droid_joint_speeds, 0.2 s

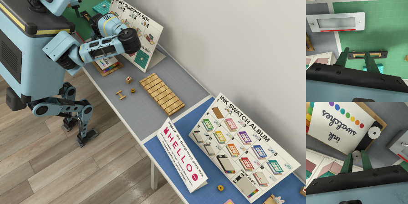R joints -43 138 72 136 -85 76 -127, 347 -151 48, 0 1 -100, -63 78 0, 25. L joints 125 35 -76 126 -75 101 -111, 369 119 149, 0 0 -100, 40 92 0, 46. Torso joints 381. Base. Camera -216 -1158 1168, 38 38 -84, 71 -70 0

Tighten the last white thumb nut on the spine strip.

[0.05, 0.01, -0.05, 0.00, 0.00, -0.03, 2.08, 0.81, 0.00, 0.00, 0.00, 0.00, 0.00, 0.00, 0.00, 0.58, -0.001, 0.000, 0.000, 0.00]
